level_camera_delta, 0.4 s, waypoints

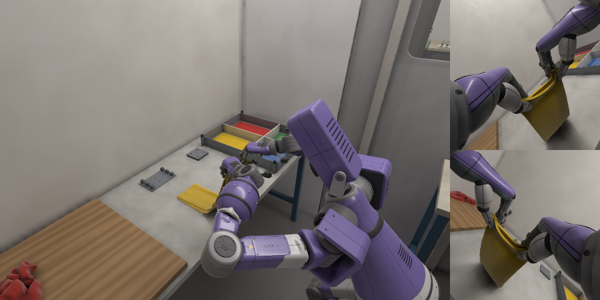R 68 683 992, -48 87 13, -84 -50 22, 1, tips 17 36 126, 23 52 126, 4 51 125, -13 47 122. L 5 680 914, -22 87 45, 38 50 -78, 2, tips 15 -35 126, 19 -51 126, 4 -52 126, -13 -48 121. Base. Camera 1760, -1 52 85, 100 2 0

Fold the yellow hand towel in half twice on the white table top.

R499490502500500499499t500522492i497485494m500496498r500501500 L497492500499500500498t502475491i500514495m500506497r500500500 B501500500
